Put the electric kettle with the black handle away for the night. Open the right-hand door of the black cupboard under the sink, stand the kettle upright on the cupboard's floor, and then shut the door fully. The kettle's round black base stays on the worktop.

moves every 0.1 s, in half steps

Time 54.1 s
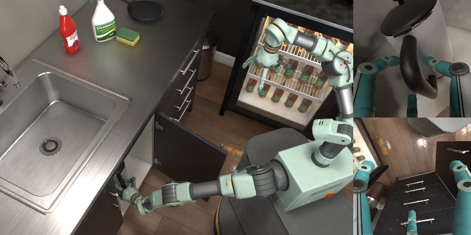C555 R607747484500600500406500466142t500418647i571541647m429541647e672711470 L449905420437544564571500570053t500534647i530483647m470483647e518816373

Li501499500
hold
L500494498
hold
L501494496
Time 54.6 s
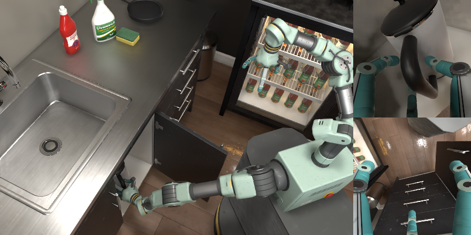C555 R607747484500600500406500466142t500418647i571541647m429541647e672711470 L449905420437544564571500570055t500535647i531482647m469482647e517816373

L503496495
L504496493
L506496493
L506496493
L508496492
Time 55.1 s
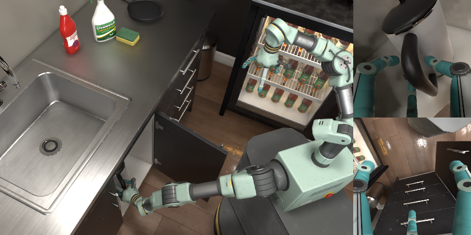C555 R607747484500600500406500466142t500418647i571541647m429541647e672711470 L449905419437544564571500570055t500535647i531482647m469482647e517816372

L510496492
L510496490
L510494490
L510494490
L513492489
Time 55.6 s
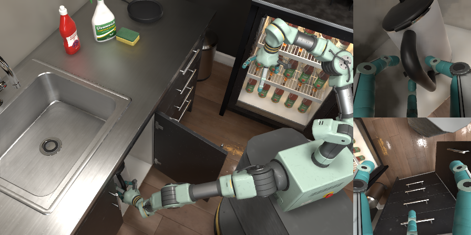C555 R607747484500600500406500466142t500418647i571541647m429541647e672711470 L451905417437544564571500570055t500535647i531482647m469482647e517815370

L518488484
L526478475500502500500
L537466463500504500500e480456469
L545458455500506500500
L550454450500506500500
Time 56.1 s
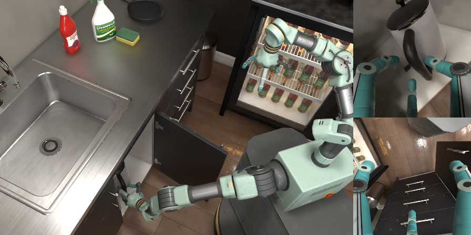C555 R607747484500600500406500466142t500418647i571541647m429541647e672711470 L457900411438544565572501569055t500535647i531482647m469482647e514808365

L550456450500506500500
L545460455502506500500
L537468463
L523478479
L512488490500502500500
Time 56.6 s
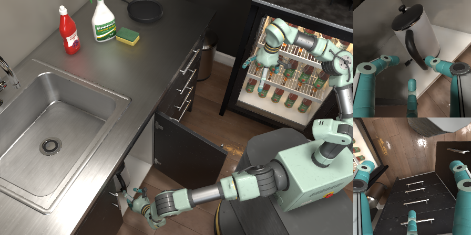C555 R607747484500600500406500466142t500418647i571541647m429541647e672711470 L465894403440544567574500567055t500535647i531482647m469482647e512799356

hold
hold
L508476500500502502500t500497500i498501500m503501500
L518454502498504502500t500495500i496502500m505503500
L530424503496508501500t500495500i496502500
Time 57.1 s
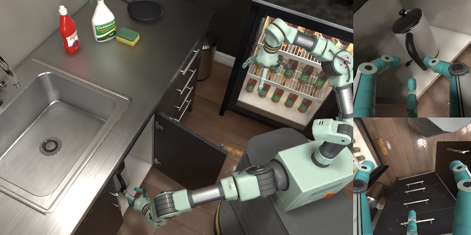C555 R607747484500600500406500466142t500418647i571541647m429541647e672711470 L467890403441544567575501566048t500532647i528484647m472484647e511796354

L540402505494510499500t500495500i496503500m505503500
L546382506494514501500t500495500i496503500m505503500
L552372507492516500500t500495500i496503500m505503500
L556368508492518500500t500495500i495502500m505503500
L557366509492518500500t500495500i495502500m505503500e537400408
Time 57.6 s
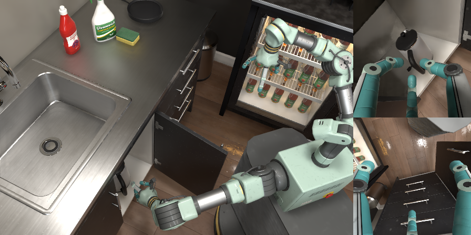C555 R607747484500600500406500466142t500418647i571541647m429541647e672711470 L476867405447549569581505558033t500524647i522487647m479488647e513775338

L559366509494520501500t500495500i495502500m505503500e547408408
L559366509493520503500t500495500i496503500m505503500e551412417
L561368512491522502500t500495500i496503500m505503500e552408432
L560366515491524502500t500495500i496503500m505503500
L561368522490526500500t500495500i495502500m505503500
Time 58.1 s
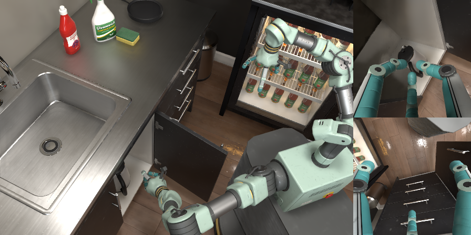C555 R607747484500600500406500466142t500418647i571541647m429541647e672711470 L489840407457553573588509546018t500516647i516491647m486492647e523755322

L560370526490528500500t500495500i495502500m505503500
L560372534487530501500t500495500i495503500m505503500
L561374538487534503500t500495500i495503500m505503500
L563378547485538503500t500495500i495503500m506503499
L564382553483540502500t500495500i495503500m506503499
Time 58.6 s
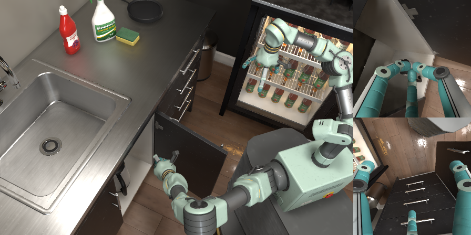C555 R607747484500600500406500466142t500418647i571541647m429541647e672711470 L500817413471559576596513526004t500510647i510494647m493496647e533732321

L566388562481544504500t500495500i495503500
L571394567481546504500i495503500
L576402574480550506500t500493496i491505494m510506494e510460529
L579408577480550508500t500484491i480512486m520512486e496474534
L584418580477552511500t500476484i471517475m529518475e482486545
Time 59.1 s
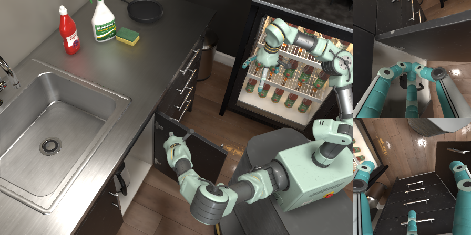C555 R607747484500600500406500466142t500418647i571541647m429541647e672711470 L517795429495570571598518488000t500506647i506497647m495496647e538719328

L590428584475554513500t500475483i470517474m531518473e471486563
L598444585472558514500e460492585
L600460586470562514500m530518473e454492606
L601484582468564515500e455492627
L598506575468566515500e456496640
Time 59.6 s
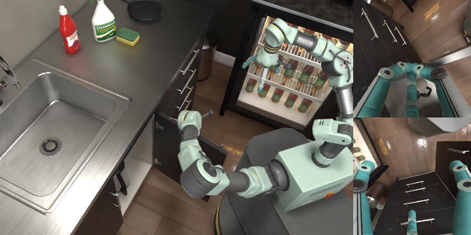C555 R607747484500600500406500466142t500418647i571541647m429541647e672711470 L536787446513585552581520446000t500505646i506497647m496496647e532715346

L590532563466566515500e462502649
L580552553466564513500e464516650
L564568537467560509500e469528641
L550576525470554508500e470540624
L538570515474544505500e477540603
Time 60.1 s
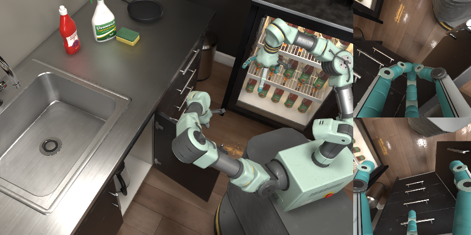C555 R607747484500600500406500466142t500418647i571541647m429541647e672711470 L551799455522595522549508413000t500505646i506497647m496496647e525717375

L529560509479534503500e483538584
L520536504487522503500e490526553
L510518500e493516529
hold
hold
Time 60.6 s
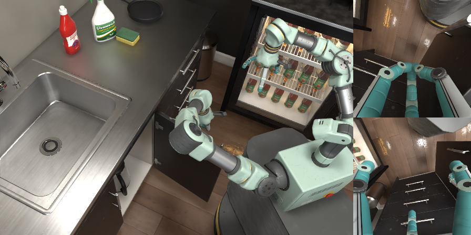C555 R607747484500600500406500466142t500418647i571541647m429541647e672711470 L553806455523597511538502407000t500505646i506497647m496496647e523722385

hold
hold
hold
hold
hold
